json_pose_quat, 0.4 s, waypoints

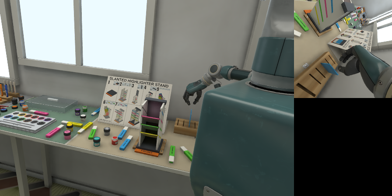R 493 -577 200, 18 -31 -93, 74 66 -8, 16, tips 15 31 125, 24 62 125, 6 62 126, -10 40 66, -22 40 59. Base. Camera 0 347 542, 63 -71 -32, -72 -69 8
{"arm": {"position": [0.493, -0.577, 0.200], "rotation": [0.148, 0.396, 0.900, -0.109], "gripper": 0.016, "thumb": [0.015, 0.031, 0.125], "index": [0.024, 0.062, 0.125], "middle": [0.006, 0.062, 0.126], "ring": [-0.010, 0.040, 0.066], "little": [-0.022, 0.040, 0.059]}, "base": [0.000, 0.000, 0.000]}

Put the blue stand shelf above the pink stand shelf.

{"arm": {"position": [0.508, -0.619, 0.171], "rotation": [0.119, 0.496, 0.858, -0.064], "middle": [0.006, 0.063, 0.125], "little": [-0.021, 0.040, 0.060]}}
